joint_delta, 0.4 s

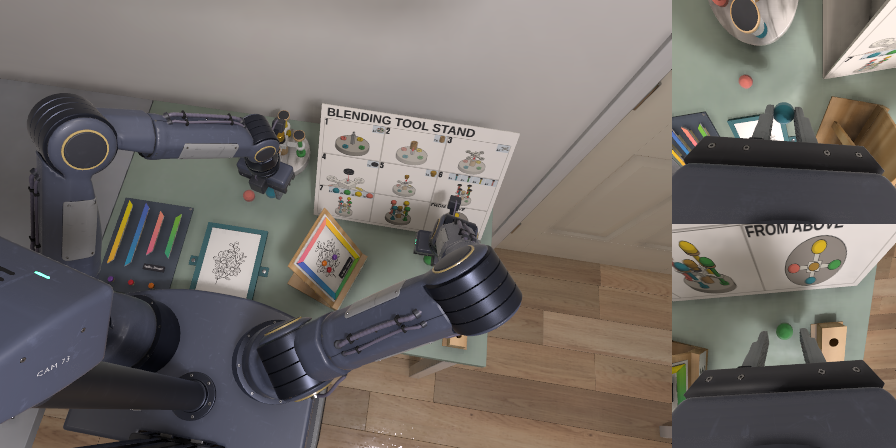R joints 52 28 13 112 -37 24 -12, 373 -447 53, 18 0 -98, 0 -100 0, 44. L joints -34 50 2 92 -23 51 37, 430 -54 129, 0 0 -100, -25 -97 0, 28. Torso joints 542. Base. Camera -9 -276 1105, 36 6 -93, 17 -99 0

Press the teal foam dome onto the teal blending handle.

L523505488380529599496492 B500500500
